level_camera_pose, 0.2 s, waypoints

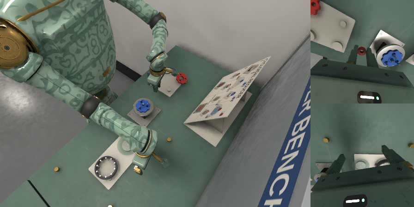R -39 694 177, 0 100 0, -41 0 -91, 110. L 5 700 543, 0 100 0, -43 0 -90, 25. Base. Camera 806, -1 84 54, 100 1 0
R490673294500600500459500409110 L501675386500600500457500410025 B500500500

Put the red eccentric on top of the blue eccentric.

L496671379500600500421500438016
